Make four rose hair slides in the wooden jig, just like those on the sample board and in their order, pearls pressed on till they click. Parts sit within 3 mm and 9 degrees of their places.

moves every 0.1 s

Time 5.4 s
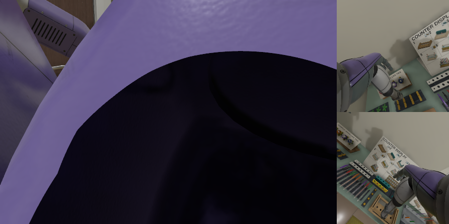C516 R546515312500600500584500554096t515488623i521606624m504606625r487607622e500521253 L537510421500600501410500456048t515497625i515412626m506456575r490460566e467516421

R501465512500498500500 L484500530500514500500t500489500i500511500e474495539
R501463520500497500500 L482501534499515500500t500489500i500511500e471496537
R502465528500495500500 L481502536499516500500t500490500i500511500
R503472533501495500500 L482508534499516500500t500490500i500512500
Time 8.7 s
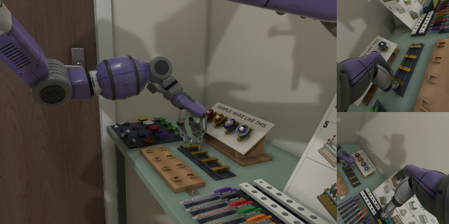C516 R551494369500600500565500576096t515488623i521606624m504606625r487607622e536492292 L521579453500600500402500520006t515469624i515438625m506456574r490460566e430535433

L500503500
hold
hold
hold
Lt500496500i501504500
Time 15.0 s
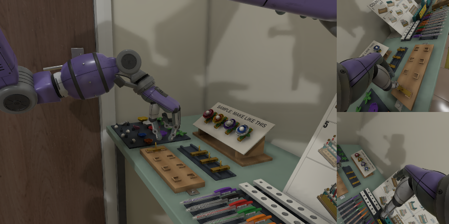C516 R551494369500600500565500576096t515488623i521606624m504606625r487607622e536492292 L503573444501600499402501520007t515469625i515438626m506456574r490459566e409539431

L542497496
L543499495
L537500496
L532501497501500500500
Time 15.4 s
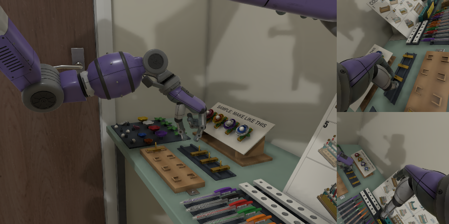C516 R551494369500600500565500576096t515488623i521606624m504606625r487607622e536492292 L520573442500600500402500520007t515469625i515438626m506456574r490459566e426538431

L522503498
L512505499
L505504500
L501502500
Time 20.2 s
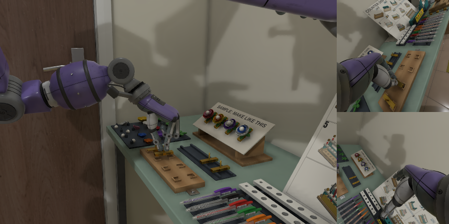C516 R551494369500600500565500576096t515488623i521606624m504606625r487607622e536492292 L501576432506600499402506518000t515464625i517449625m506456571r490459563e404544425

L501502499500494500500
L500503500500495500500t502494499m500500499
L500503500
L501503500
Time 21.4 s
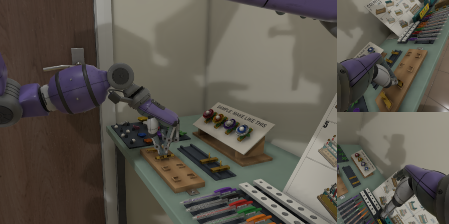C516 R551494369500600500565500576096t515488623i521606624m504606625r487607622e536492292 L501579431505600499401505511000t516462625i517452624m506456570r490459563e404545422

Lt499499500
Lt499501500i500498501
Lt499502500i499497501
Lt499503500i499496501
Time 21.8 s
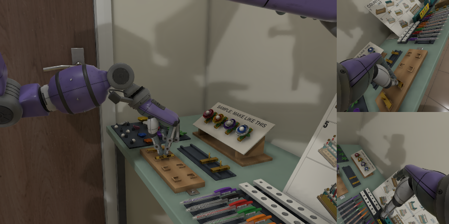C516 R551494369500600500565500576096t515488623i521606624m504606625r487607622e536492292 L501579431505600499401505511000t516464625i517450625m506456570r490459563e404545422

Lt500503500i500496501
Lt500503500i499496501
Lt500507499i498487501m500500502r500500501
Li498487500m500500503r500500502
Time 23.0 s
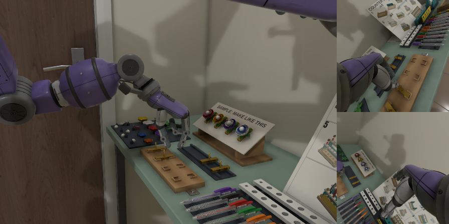C516 R551494369500600500565500576096t515488623i521606624m504606625r487607622e536492292 L509573431504600499401504513007t516469624i516438625m506456574r490459566e411544424

L541497498500504502500
L541499498501504502500
L537500498501503502500
L532501499501502501500
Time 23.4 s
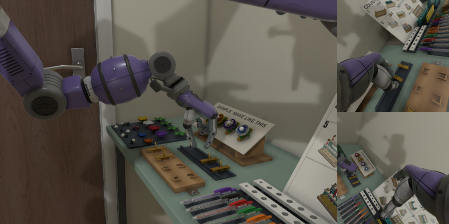C516 R551494369500600500565500576096t515488623i521606624m504606625r487607622e536492292 L524573430501600500402501518007t516469624i516438625m506456574r490459566e430541425

L522503499500502500500
L512505499
L505504500
hold
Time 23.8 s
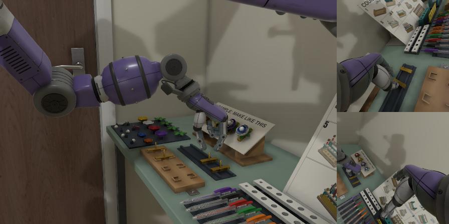C516 R551494369500600500565500576096t515488623i521606624m504606625r487607622e536492292 L531575430500600500402500520007t516469624i516438625m506456574r490459566e436539424

hold
hold
L500503501
L500506501
L499507500
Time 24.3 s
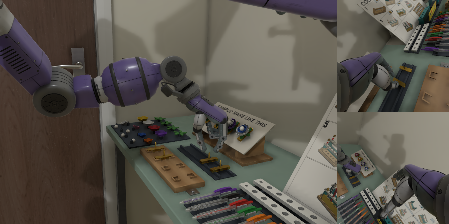C516 R551494369500600500565500576096t515488623i521606624m504606625r487607622e536492292 L531576430501600500402501520007t516469624i516438625m506456574r490459566e436539424

L499508500
L500507500
L500506500
L500505500
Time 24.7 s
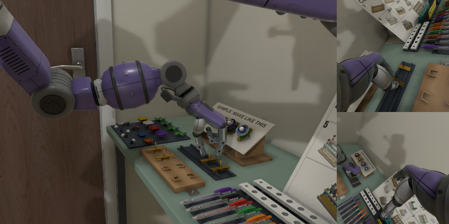C516 R551494369500600500565500576096t515488623i521606624m504606625r487607622e536492292 L530579430501600500402501520007t516469624i516438625m506456574r490459566e435540423

L500504500
L500502500
L500501500
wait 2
Lt499497500i500502500
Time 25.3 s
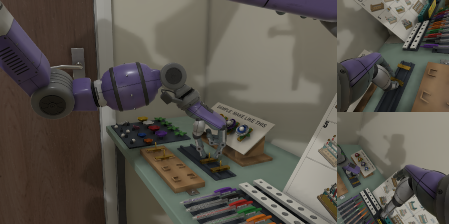C516 R551494369500600500565500576096t515488623i521606624m504606625r487607622e536492292 L530580430501600500402501520007t516469624i516438625m506456574r490459566e435540423

Lt499495500i500504500
Li501505500
Lt500495500i500505500
Lt500495500i500505500
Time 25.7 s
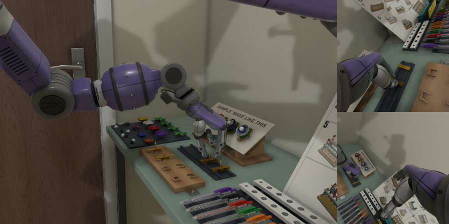C516 R551494369500600500565500576096t515488623i521606624m504606625r487607622e536492292 L530580430501600500402501520000t515464624i516443625m506456574r490459566e435540423

Lt500495500i500505500
Lt500495500i501505500
Lt501497499i501503499
Li501503498m500500498r500500498
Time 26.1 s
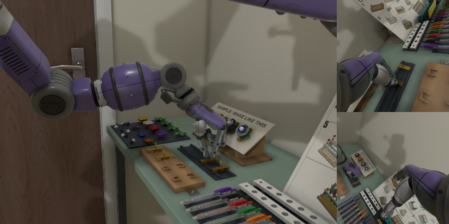C516 R551494369500600500565500576096t515488623i521606624m504606625r487607622e536492292 L531580430501600500402501520000t515461625i516445626m506456574r490459566e435540423

L500501500i500503498m500500497
L500500500i500500499r500500498
L500497500
L499493500
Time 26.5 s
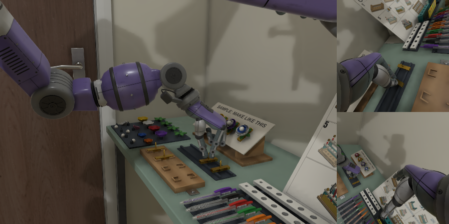C516 R551494369500600500565500576096t515488623i521606624m504606625r487607622e536492292 L530580430501600500402501520000t515463625i517448626m506456571r490459564e435540423

L494487497
L488484494
L477486488500500499500
L468492484500500498500
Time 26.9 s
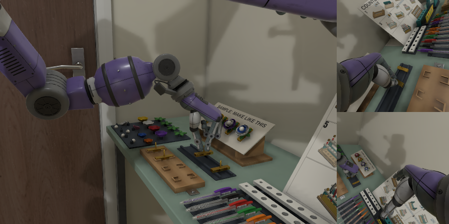C516 R551494369500600500565500576096t515488623i521606624m504606625r487607622e536492292 L525574427501600500402501520000t515463625i517448626m506456571r490459563e430541424

L463497482499500498500e462513492
L464500482499500498500
L470504484499500498500
L477507488
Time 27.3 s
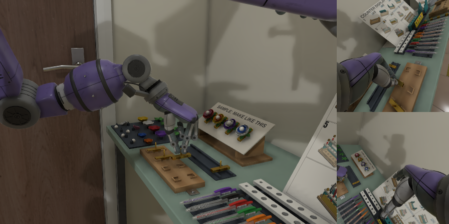C516 R551494369500600500565500576096t515488623i521606624m504606625r487607622e536492292 L512573421505600500402505519000t515463625i517448626m506456571r490459563e414546421

L487508493
L496507498
hold
L500502500
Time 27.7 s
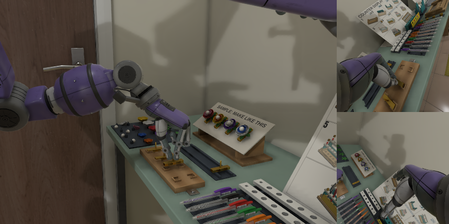C516 R551494369500600500565500576096t515488623i521606624m504606625r487607622e536492292 L507576418505600499402505519000t515463625i517448626m506456571r490459563e410547419

hold
hold
L501500500500499501500
L501501500501498502500
L501502500501498503500
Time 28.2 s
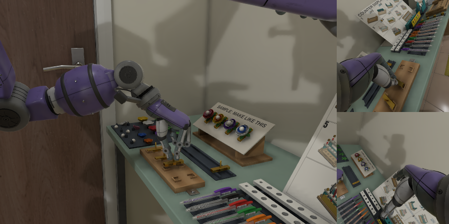C516 R551494369500600500565500576096t515488623i521606624m504606625r487607622e536492292 L507576418504600499402504518000t515463625i517448626m506456571r490459563e411547419

L501502500501499503500
L501503500
L500503499
L500503499
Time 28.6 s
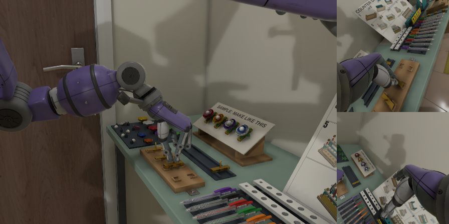C516 R551494369500600500565500576096t515488623i521606624m504606625r487607622e536492292 L507578418501600500401501517000t515463625i517448626m506456571r490459563e412547419

L500503500
hold
L500502500
L500502500
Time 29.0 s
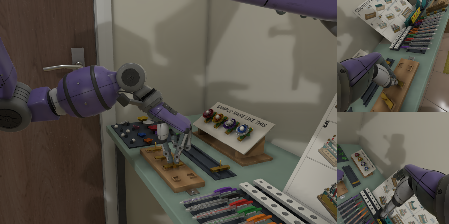C516 R551494369500600500565500576096t515488623i521606624m504606625r487607622e536492292 L507578418501600500401501517000t515463625i517448626m506456571r490459563e412547419

hold
hold
hold
Lt501498499
Lt500501500
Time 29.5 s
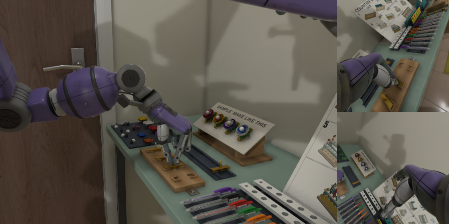C516 R551494369500600500565500576096t515488623i521606624m504606625r487607622e536492292 L507579418501600500401501517000t515463625i517448626m506456571r490459563e412547419

hold
Lt500501500i500497501
Lt500501500i499496501
Lt500502500i499495501
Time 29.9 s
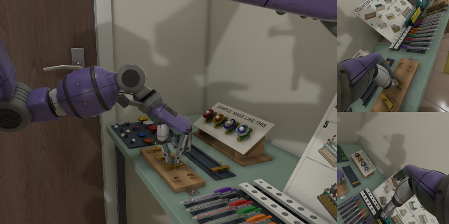C516 R551494369500600500565500576096t515488623i521606624m504606625r487607622e536492292 L507579418501600500401501517000t515466625i517447626m506456571r490459563e412547419

Lt500507500i498489500m500500501r500500501
Lt500505500i499490500m500500502r500500502
Lt500501499m500500502
Li500498499m500500502
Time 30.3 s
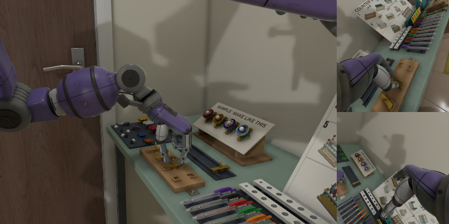C516 R551494369500600500565500576096t515488623i521606624m504606625r487607622e536492292 L507579418501600500401501517008t515470625i516438626m506456573r490459565e412547419

Lr500500501
hold
L500498500
L500492500
L505488500
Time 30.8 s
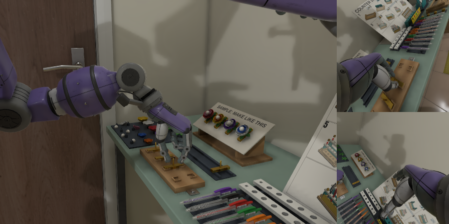C516 R551494369500600500565500576096t515488623i521606624m504606625r487607622e536492292 L507577418501600500401501517007t515469624i516438625m506456574r490459566e412547419

L513486500
L524489500
L535494500500501500500
L541497500500501501500
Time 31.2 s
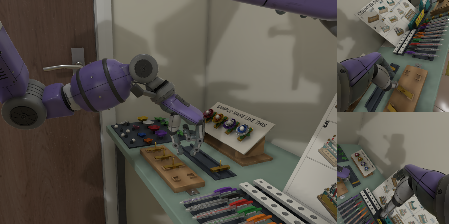C516 R551494369500600500565500576096t515488623i521606624m504606625r487607622e536492292 L517573418501600500402501518007t515469624i516438625m506456574r490459566e423545420

L540499500500501501500
L537500500500501500500
L530501500
L521502500500501499500e518491503
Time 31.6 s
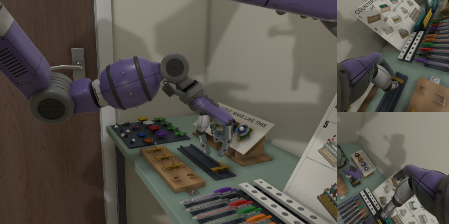C516 R551494369500600500565500576096t515488623i521606624m504606625r487607622e536492292 L533573418500600500402500519007t515469624i516438625m506456574r490459566e438541419

L512505500e508493506
L505505501e502497505
hold
L500501500500500500500
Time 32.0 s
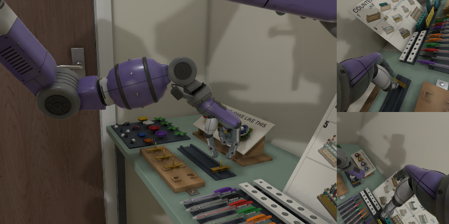C516 R551494369500600500565500576096t515488623i521606624m504606625r487607622e536492292 L536575418500600500402500520007t515469624i516438625m506456574r490459566e440539420

hold
hold
L499502500
L499505500
L499507501
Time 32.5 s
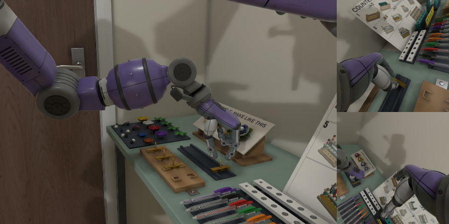C516 R551494369500600500565500576096t515488623i521606624m504606625r487607622e536492292 L536576418500600500402500520007t515469624i516438625m506456574r490459566e440539420

L500508501
L500507500
L500506499
L500505500
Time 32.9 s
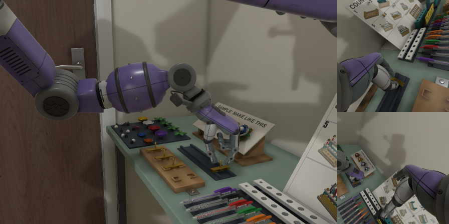C516 R551494369500600500565500576096t515488623i521606624m504606625r487607622e536492292 L536579418500600500402500520007t515469624i516438625m506456574r490459566e440540420

L500504500
hold
L500502500
hold
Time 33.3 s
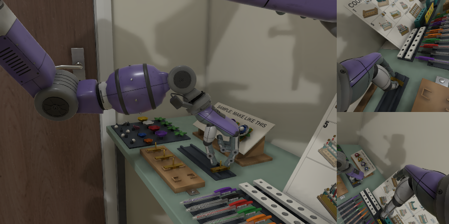C516 R551494369500600500565500576096t515488623i521606624m504606625r487607622e536492292 L536580418500600500402500520007t515469624i516438625m506456574r490459566e439540420

hold
hold
Lt500496500i500504500
hold
Lt500496500i500504500
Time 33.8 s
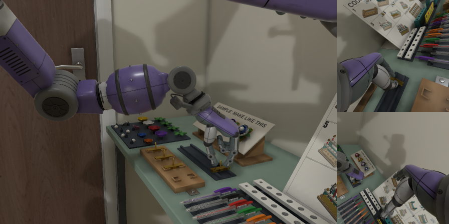C516 R551494369500600500565500576096t515488623i521606624m504606625r487607622e536492292 L536580418500600500402500520003t515466624i516441625m506456574r490459566e439540420

Lt500496500i500504500
Lt500496500i500504500
Lt500496500i501505500
Lt500496500i501505500
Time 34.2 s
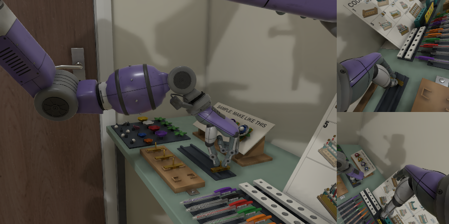C516 R551494369500600500565500576096t515488623i521606624m504606625r487607622e536492292 L536580418500600500402500520000t515462624i516445626m506456574r490459566e439540420

Lt500498499i500502499
Li500503498m500501498r500500498
Li500502498
Li500500499m500500497r500500497
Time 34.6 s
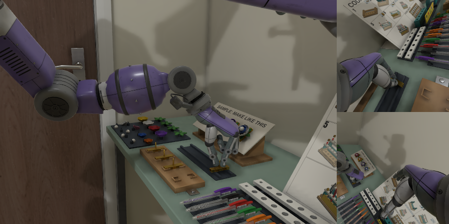C516 R551494369500600500565500576096t515488623i521606624m504606625r487607622e536492292 L536580418500600500402500520000t515464625i517449625m506457573r490459565e439540420

Lt501496499i500499499
L500498500
L500494500
L497489499
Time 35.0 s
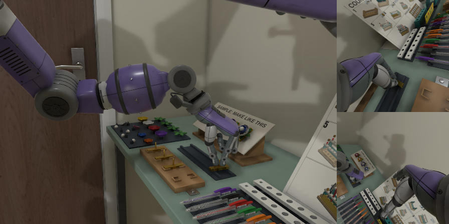C516 R551494369500600500565500576096t515488623i521606624m504606625r487607622e536492292 L536579418500600500402500520000t515464625i517449625m507456571r490459563e439540420

L492485496
L483485490500500499500
L472488483500500498500
L465494480499500497500
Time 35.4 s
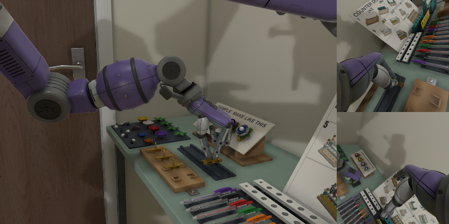C516 R551494369500600500565500576096t515488623i521606624m504606625r487607622e536492292 L529573414502600500402502520000t515464625i517449625m507456571r490459563e433542420

L464499479
L468503481499500498500
L474506485
L483507490
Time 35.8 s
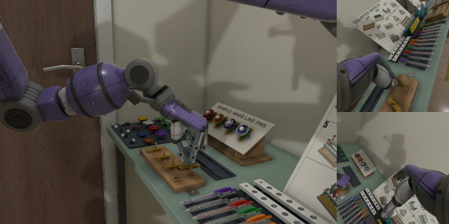C516 R551494369500600500565500576096t515488623i521606624m504606625r487607622e536492292 L516573407505600499402505520000t515464625i517449625m507456571r490459563e418547418

L493508495500501500500
L499506499
L500503500
hold
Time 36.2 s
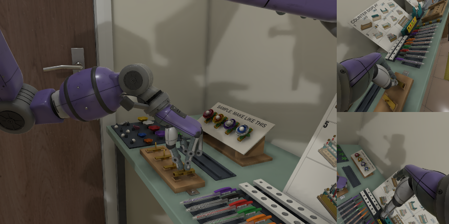C516 R551494369500600500565500576096t515488623i521606624m504606625r487607622e536492292 L513576405506600499402506520000t515464625i517449625m507456571r490459563e416547417

hold
hold
L501501500500498501500
L501501500500496502500
L501502499500495502500
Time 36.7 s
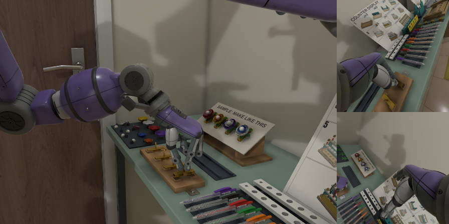C516 R551494369500600500565500576096t515488623i521606624m504606625r487607622e536492292 L513576405504600499402504518000t515464625i517449625m507456571r490459563e416548417

L501502500501496502500
L500503500
L501503500
L500503499
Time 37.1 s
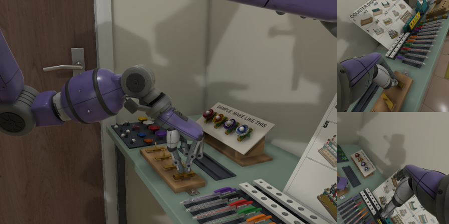C516 R551494369500600500565500576096t515488623i521606624m504606625r487607622e536492292 L513578405502600500401502514000t515464625i517449625m507456571r490459563e417548415

L500502500
L500502500
L500502500
L500502500
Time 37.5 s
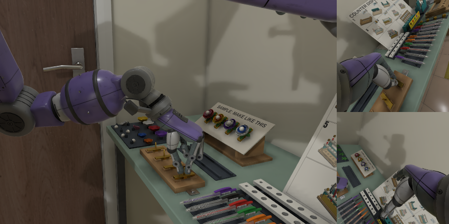C516 R551494369500600500565500576096t515488623i521606624m504606625r487607622e536492292 L513579405502600500401502514000t515464625i517449625m507456571r490459563e417548415

L500502500
hold
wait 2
Lt501498499
Lt499500500
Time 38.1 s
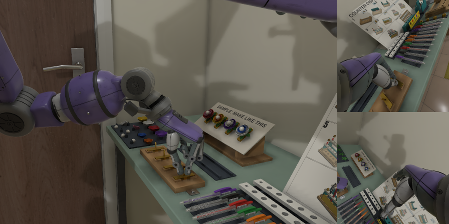C516 R551494369500600500565500576096t515488623i521606624m504606625r487607622e536492292 L513579405502600500401502514000t515464625i517449625m507456571r490459563e417548415

Lt500501500
Lt500501500i500497501
Lt500502500i499496501
Lt500502500i499495501
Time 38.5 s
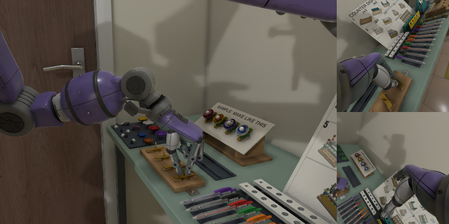C516 R551494369500600500565500576096t515488623i521606624m504606625r487607622e536492292 L513579405502600500401502514000t515466625i517448626m507456571r490459563e417548415

Lt500507500i498488501m500500501r500500501
Lt501512500i498481501m500500502r500500502
Lt501515500i499480500m500500503r500500503
Lt500510500
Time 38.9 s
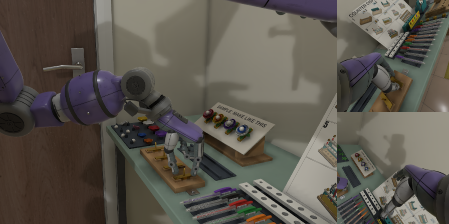C516 R551494369500600500565500576096t515488623i521606624m504606625r487607622e536492292 L513579405502600500401502514019t515478625i515432627m507456573r490460565e417548415

Lt500503499i500495498
Lt500498500
Lt500498500
hold
